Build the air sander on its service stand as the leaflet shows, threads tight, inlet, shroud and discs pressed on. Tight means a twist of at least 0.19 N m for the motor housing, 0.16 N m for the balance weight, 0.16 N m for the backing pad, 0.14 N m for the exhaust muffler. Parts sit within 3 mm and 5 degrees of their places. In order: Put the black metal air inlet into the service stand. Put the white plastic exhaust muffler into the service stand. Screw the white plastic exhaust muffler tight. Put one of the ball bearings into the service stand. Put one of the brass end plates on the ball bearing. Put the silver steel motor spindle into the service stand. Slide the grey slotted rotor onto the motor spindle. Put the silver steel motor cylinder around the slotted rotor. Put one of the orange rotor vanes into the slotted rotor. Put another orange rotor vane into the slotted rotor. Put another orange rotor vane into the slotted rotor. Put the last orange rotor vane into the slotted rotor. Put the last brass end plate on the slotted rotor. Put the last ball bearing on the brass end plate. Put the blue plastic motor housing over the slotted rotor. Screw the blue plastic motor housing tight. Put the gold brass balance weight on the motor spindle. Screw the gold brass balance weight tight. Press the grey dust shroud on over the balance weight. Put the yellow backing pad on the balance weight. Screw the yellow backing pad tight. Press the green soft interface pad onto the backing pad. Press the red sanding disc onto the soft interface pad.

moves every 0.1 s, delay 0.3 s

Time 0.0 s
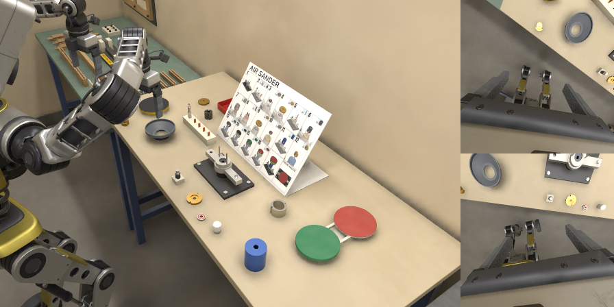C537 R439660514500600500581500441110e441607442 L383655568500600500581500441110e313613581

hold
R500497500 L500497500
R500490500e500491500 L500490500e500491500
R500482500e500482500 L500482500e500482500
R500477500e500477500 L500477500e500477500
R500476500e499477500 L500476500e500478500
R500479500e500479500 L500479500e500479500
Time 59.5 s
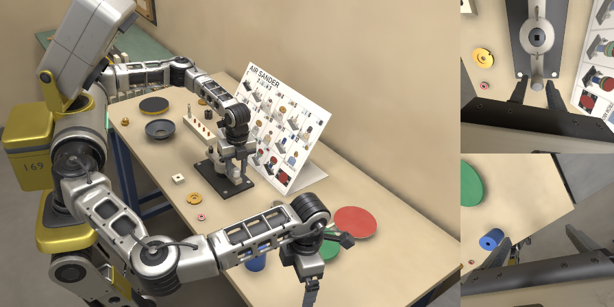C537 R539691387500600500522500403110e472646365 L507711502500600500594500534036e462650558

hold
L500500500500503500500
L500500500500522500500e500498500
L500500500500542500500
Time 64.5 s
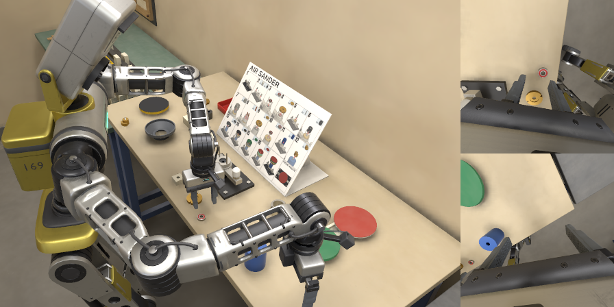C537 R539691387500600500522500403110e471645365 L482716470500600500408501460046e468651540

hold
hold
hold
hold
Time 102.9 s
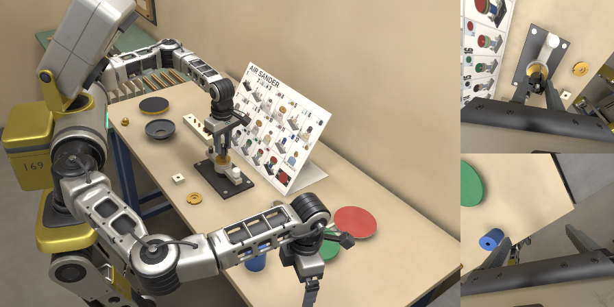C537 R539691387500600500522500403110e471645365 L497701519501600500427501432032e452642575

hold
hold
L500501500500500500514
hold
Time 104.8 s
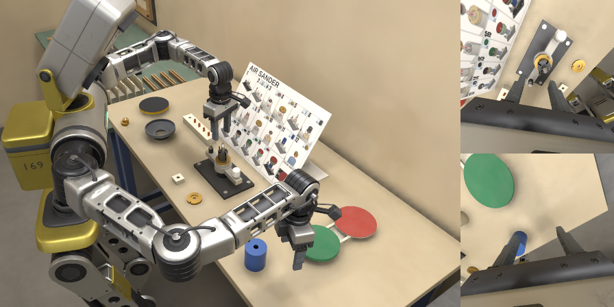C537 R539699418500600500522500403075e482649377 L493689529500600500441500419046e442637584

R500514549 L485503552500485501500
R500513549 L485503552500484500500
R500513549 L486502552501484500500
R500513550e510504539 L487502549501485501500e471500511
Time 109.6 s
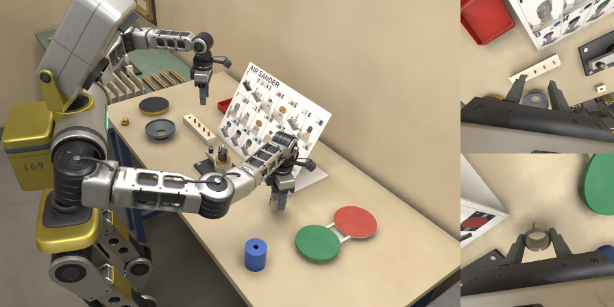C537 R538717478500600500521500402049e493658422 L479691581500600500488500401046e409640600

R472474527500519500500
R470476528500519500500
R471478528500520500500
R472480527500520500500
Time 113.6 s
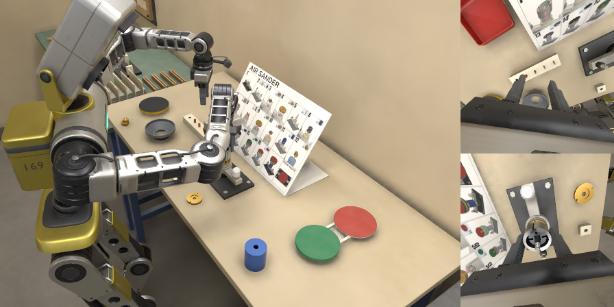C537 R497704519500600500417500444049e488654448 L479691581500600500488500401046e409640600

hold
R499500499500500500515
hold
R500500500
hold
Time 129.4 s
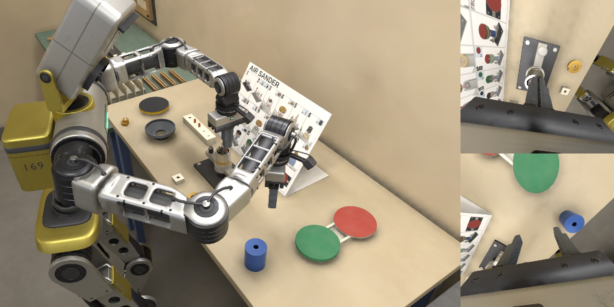C537 R531690455500600500488500401064e491648396 L500692513500600500417500444002e456639570

hold
L498504504500501500500
L496508507
L496511506
L498511502
L500511500
L501511500
L500507500
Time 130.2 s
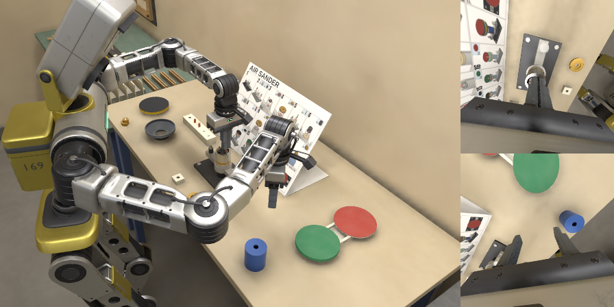C537 R531690455500600500488500401064e491648396 L499695515500600500417500445002e454641572

L500502500
hold
hold
L500500500500500500511
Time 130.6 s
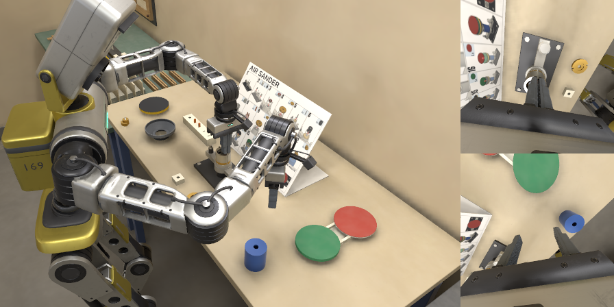C537 R531690455500600500488500401064e491648396 L499699515500600500417500445002e454643572

hold
hold
hold
hold
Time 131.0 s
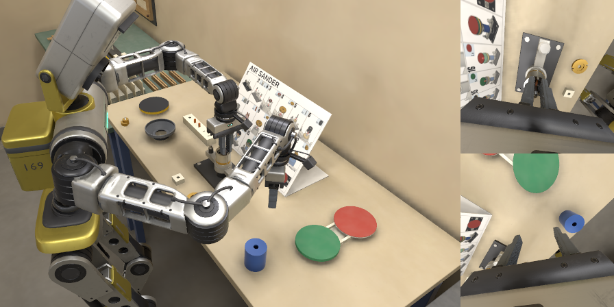C537 R531690455500600500488500401064e491648396 L499699515500600500417500445013e454643572

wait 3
L500489500500500500509
L500479500500499500500
L499477501500494500500
L498481504500489500500e497489503
L497486509500484500500e494491507
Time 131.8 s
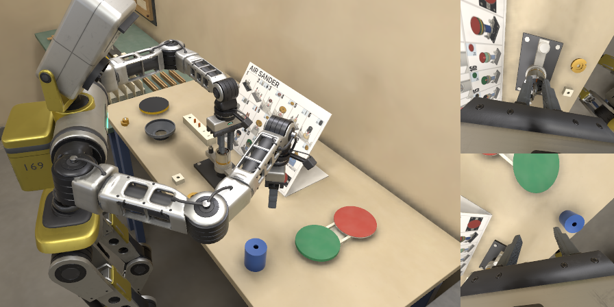C537 R531690455500600500488500401064e491648396 L499694515500600500417500444022e454641572

L495492514500482500500e492493509
L492498519500481500500
L490502525500481500500
L487507532500481500500
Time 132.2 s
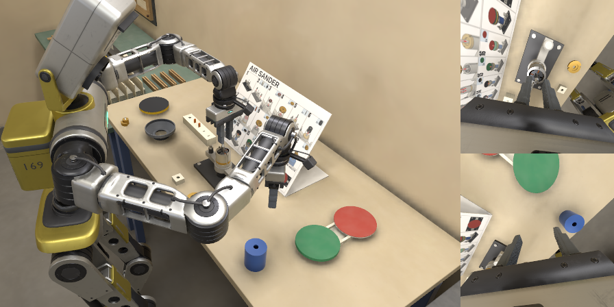C537 R531690455500600500488500401064e491648396 L498689518500600500428500430022e453637573

L485511537500481500500
L485513536500480500500
L485513534500480501500
L486513532500481501500
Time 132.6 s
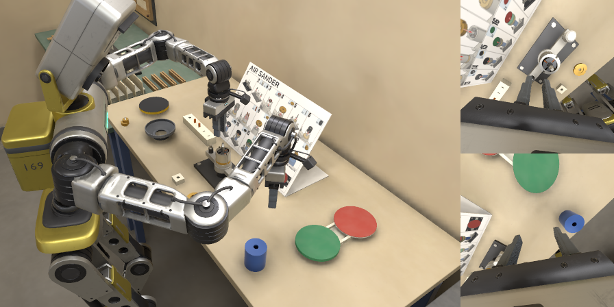C537 R531690455500600500488500401064e491648396 L492691532501600500454500411022e442639584

L487512531500481500500
L488512531500481500500e474502514
L488512531500481500500
L487512531500481500500
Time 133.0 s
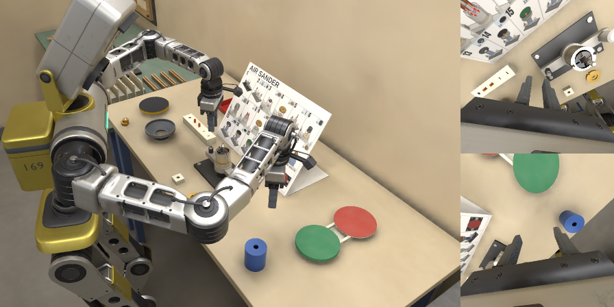C537 R531690455500600500488500401064e491648396 L487696544500600500478500402022e434641591

L487513531500481500500
L487512531500481500500
L487512531501481501500
L487512531501481501500
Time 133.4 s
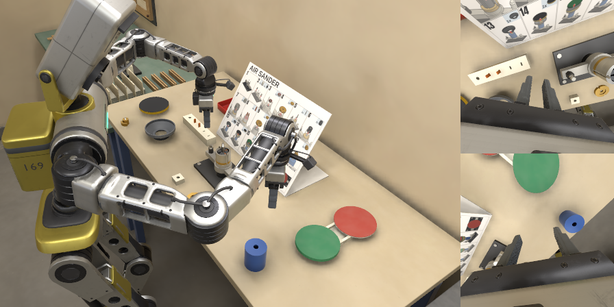C537 R531690455500600500488500401064e491649396 L481701558500600500507500400022e422643596

L488512530500481500500
L488511528500483500500
L490510525500485500500
L493508519500489500500
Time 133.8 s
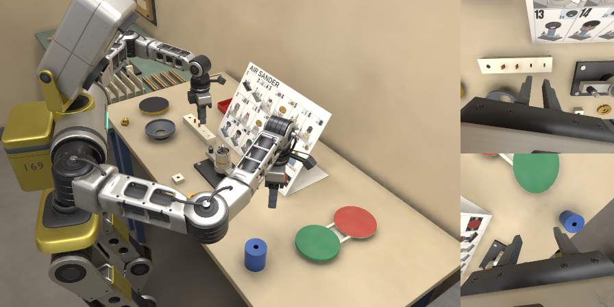C537 R531690455500600500488500401064e491648396 L476706571500600500535500406022e411645600

L495505512500493500500
hold
L499500501500499500500
hold
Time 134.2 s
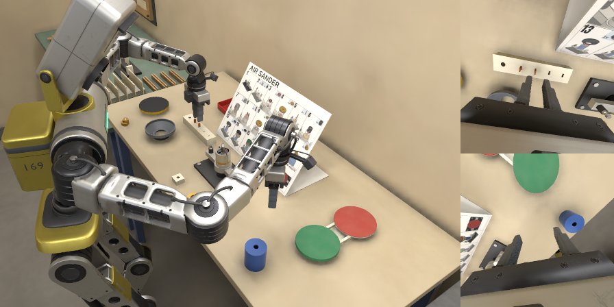C537 R531690455500600500488500401064e491648396 L472710581500600500553500415022e404646601

hold
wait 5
L501509500
L501517500501499500500
L501519501
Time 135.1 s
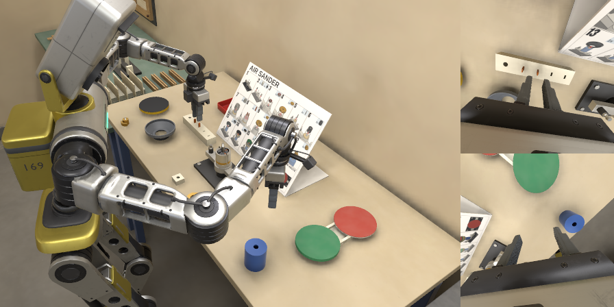C537 R531690455500600500488500401064e491648396 L471710581500600500555500416022e403646601

L501516500
L500510500
hold
hold
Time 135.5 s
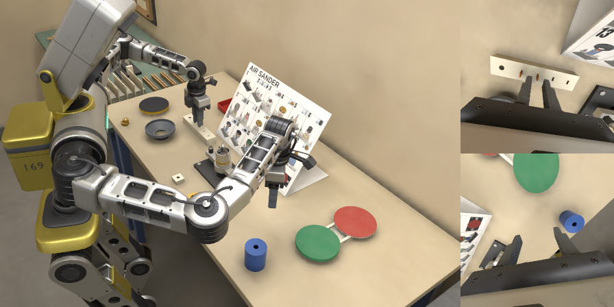C537 R531690455500600500488500401064e491648396 L472717581500600501555501417022e404647601

hold
L500500500500500500478
hold
hold
hold
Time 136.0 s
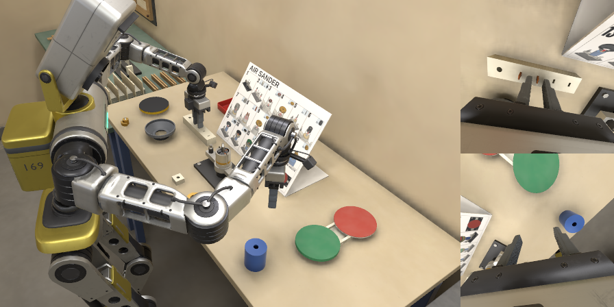C537 R531690455500600500488500401064e491648396 L472718581500600501555501417017e404648601

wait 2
L500492500500501500500e498494501
L500484499500503500500
L501484497499508500500
L502489494499514500500
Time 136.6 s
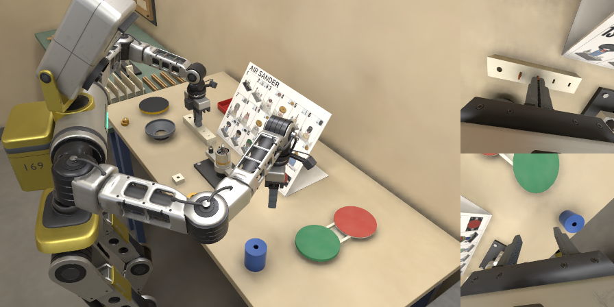C537 R531690455500600500488500401064e491648396 L472718581500600501555501417002e404648601

L504490490500518500500
L506488485500519500500
L508487479500518500500
L510486473500518500500
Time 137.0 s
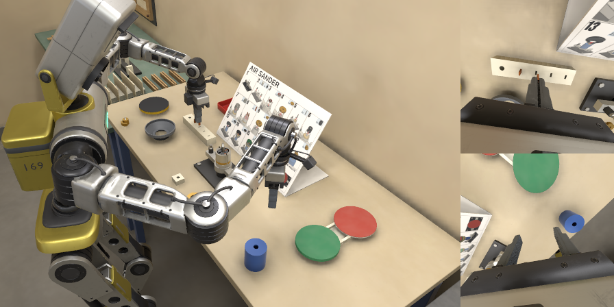C537 R531690455500600500488500401064e491648396 L472713580500600500545500411002e404646601

L512485467500519500500
L513484464500519500500
L512486466500518500500e527494493
L511489470500518500500e523494492
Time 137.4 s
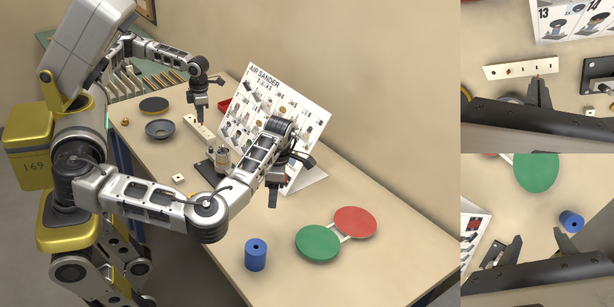C537 R531690455500600500488500401064e491648396 L475707571500600500519500402002e409645600

L510490473500519500500e522496492
L510490474500519500500e520496492
L510489474499518500500e520495491
L510490473499518500500e523495488
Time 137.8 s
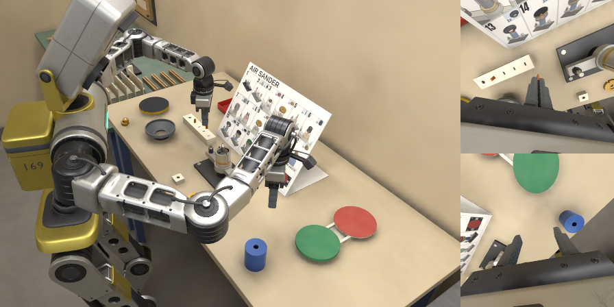C537 R531690455500600500488500401064e491648396 L481701557500600500491500400002e421643597

L512488469500519500500
L513487465500519500500
L512488465500518500500
L511491469500518500500
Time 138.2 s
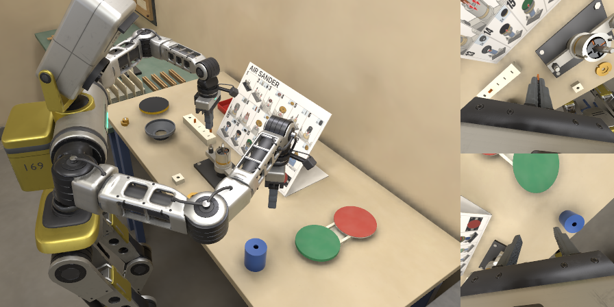C537 R531690455500600500488500401064e491648396 L486696544500600500460500408002e433640591

L509494475500518499500
L507497480500518499500
L506500486500517500500
L504502491499516500500
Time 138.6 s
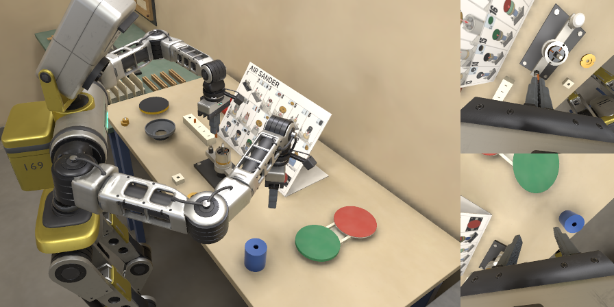C537 R531690455500600500488500401064e491648396 L490692531500600500439500421002e442639585

L502503495499512500500
L500502498500508500500
hold
L500501500
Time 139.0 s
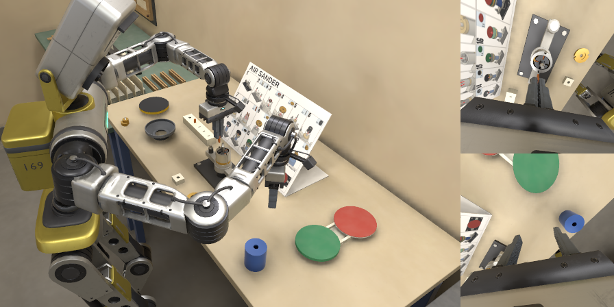C537 R531690455500600500488500401064e491648396 L493691524500600499419500441002e447639580

L500501500500500500500
hold
hold
hold
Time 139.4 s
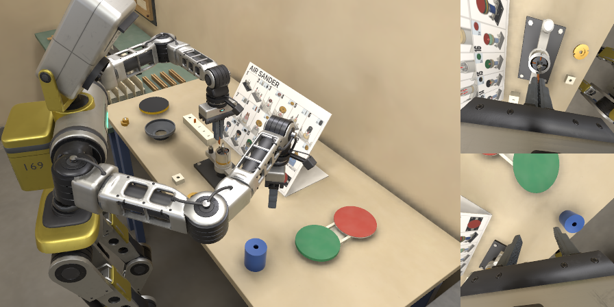C537 R531690455500600500488500401064e491648396 L493692524500600500417500445002e447640580

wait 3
L503503497e502497498
L505507494500501500500
L504510495
L502512499
L500511500
L499510500
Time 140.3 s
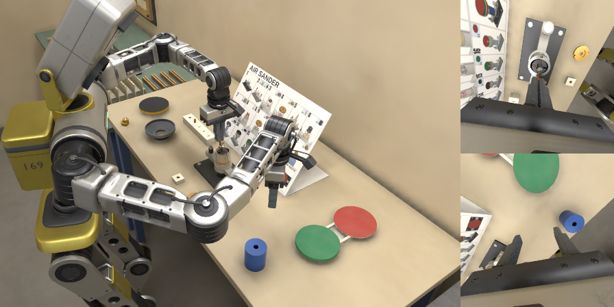C537 R531690455500600500488500401064e491648396 L494693523500600500416500445002e448639579

L500507500
hold
hold
hold
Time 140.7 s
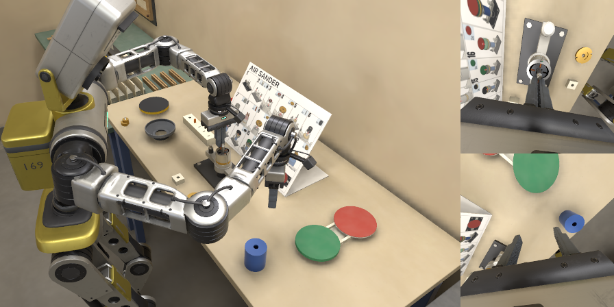C537 R531690455500600500488500401064e491648396 L494698522500600500416500446002e449642578

L500500500500500500511
hold
hold
hold
hold
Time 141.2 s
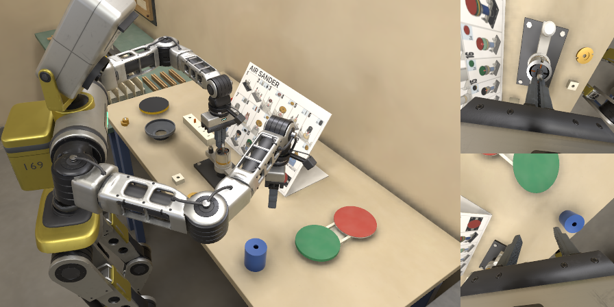C537 R531690455500600500488500401064e491648396 L494699522500600500416500446007e449642578

hold
hold
hold
L500490500500500500509
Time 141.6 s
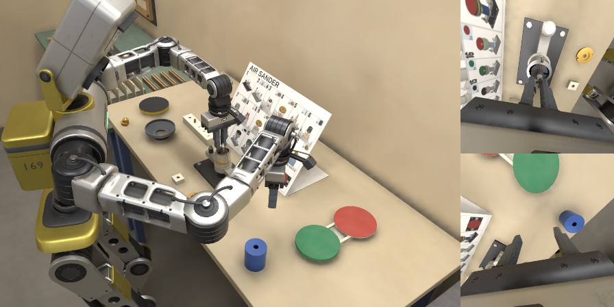C537 R531690455500600500488500401064e491648396 L494699522500600500416500446013e449642578

L500481500500499500500
L500480501500496500500
L499486502500492500500
L498491506500488500500
L495496511500484500500
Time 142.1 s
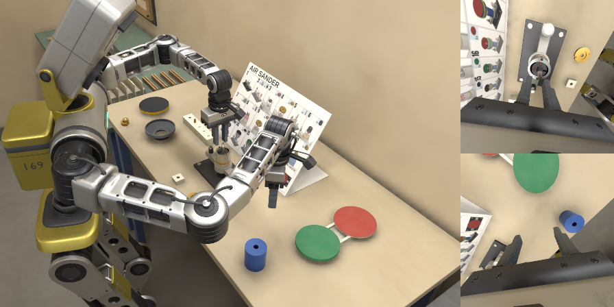C537 R531690455500600500488500401064e491648396 L494694522500600500417500444022e449640579

L493500517500482500500
L490503523500482500500
L488507530500482500500
L486510535500482501500e471502522
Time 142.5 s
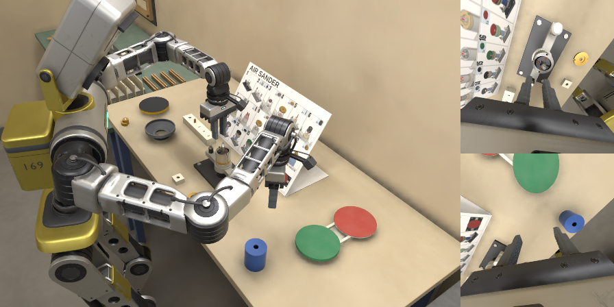C537 R531690455500600500488500401064e491648396 L493691526500600500429500429022e447638580

L485511536500482501500
L486511534500482500500
L487511531501482500500
L488510529501482500500
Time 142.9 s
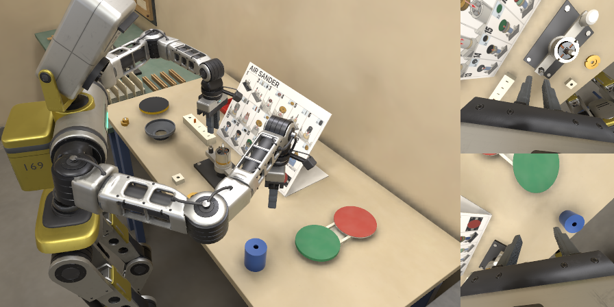C537 R531690455500600500488500401064e491648396 L487694539500600500451500413022e437640588

L488509528500482500500
L488509528500482500500
L488510528500482501500
L489510528500482500500
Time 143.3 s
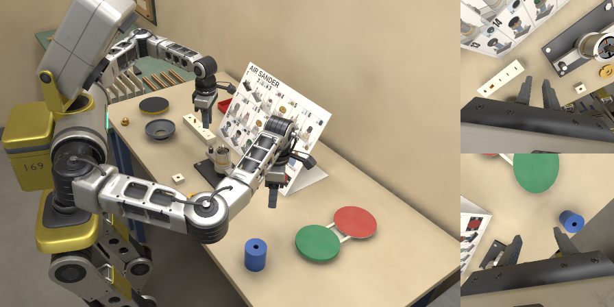C537 R531690455500600500488500401064e491649396 L481699554501600500480500402022e422642596

L489509528500482500500
L488509528500482500500
L489509528500482500500
L489510528500482500500
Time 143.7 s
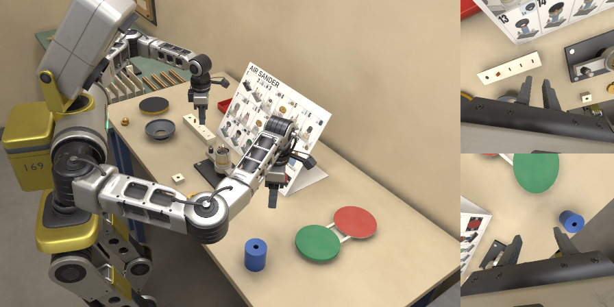C537 R531690455500600500488500401064e491649396 L477702565500600500504500400022e415644599

L488509528500482500500e481498503
L488509527501482500500
L490508524501484500500
L491508521500486500500
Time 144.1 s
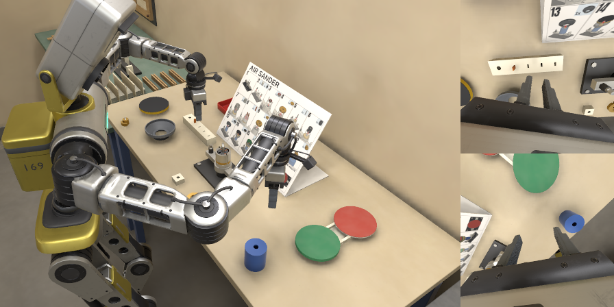C537 R531690455500600500488500401064e491649396 L472707577500600500531500405022e405645601

L494505516500490500500
R500500500 L496503510500494500500
L498502504500497500500
hold
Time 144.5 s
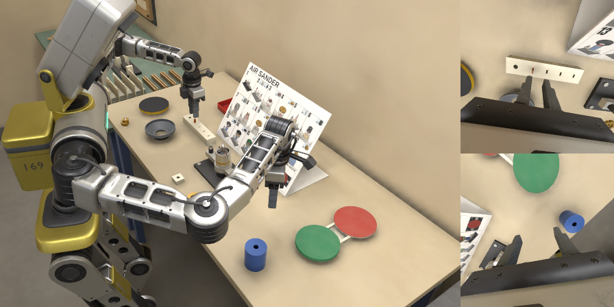C537 R531690455500600500488500401064e491648396 L467710587500600500553500415022e397645601

L500500500
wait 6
L500508500
L501517500
L501519500500500501500
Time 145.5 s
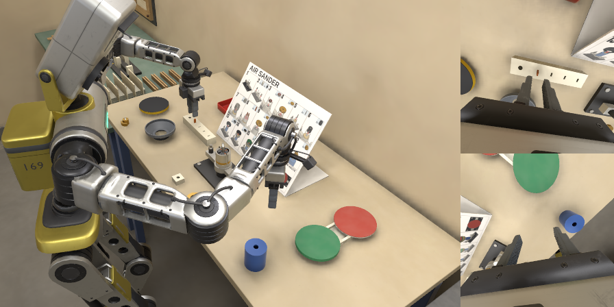C537 R531690455500600500488500401064e491648396 L467710589500600500555500416022e396645601

L500516500
L500509501
hold
L500500500
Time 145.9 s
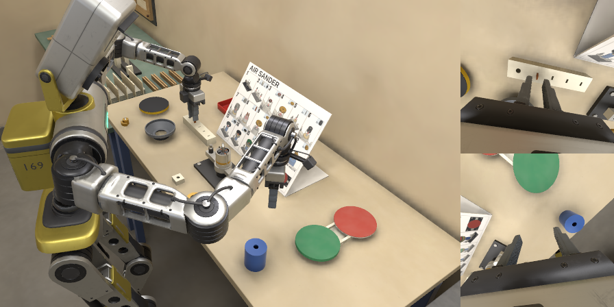C537 R531690455500600500488500401064e491648396 L467717588499600500555500416022e398646601

hold
L500500500500500500478
hold
hold
hold
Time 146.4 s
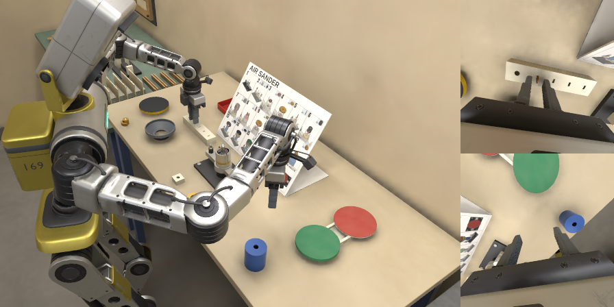C537 R531690455500600500488500401064e491648396 L467718589499600500555500416022e398646601

hold
hold
L500491499
L501481497
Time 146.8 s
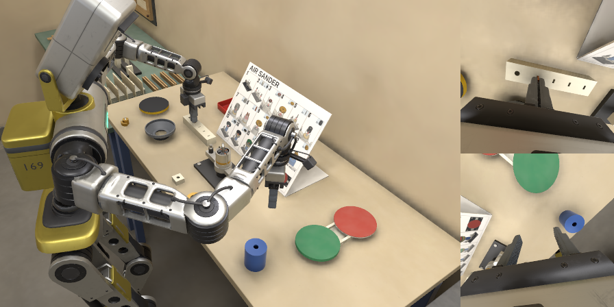C537 R531690455500600500488500401064e491648396 L467718589499600500555500416002e398646601

L505475486
L508475473500500500500
L512477462
L514478457e527494498
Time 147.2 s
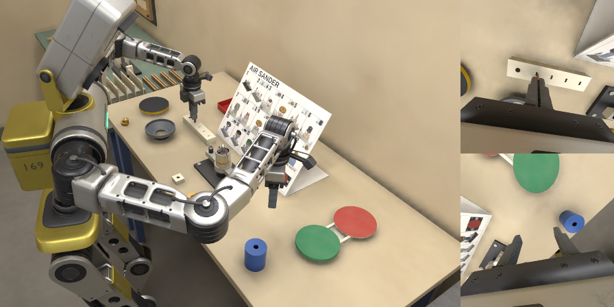C537 R531690455500600500488500401064e491648396 L467713588500600500555500416002e398646601

L515479455e531493496
L515480455e533494493
L515481454e535494491
L515481454e537492488
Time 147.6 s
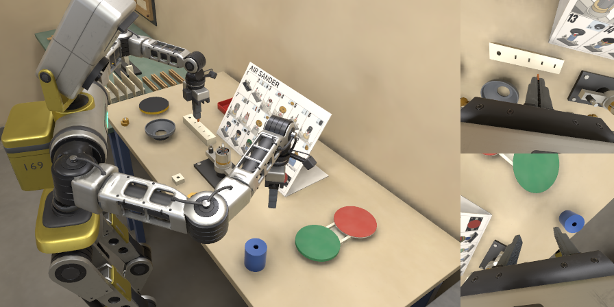C537 R531690455500600500488500401064e491648396 L473702569500600500555500416002e409643600

L514481454
L515481454
L515481455
L515481454
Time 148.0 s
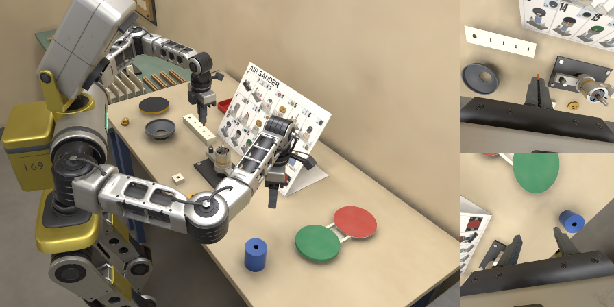C537 R531690455500600500488500401064e491649396 L480694549500600500555500416002e425640595

L515485454
L515490454e534490471
L513501460
L510512469
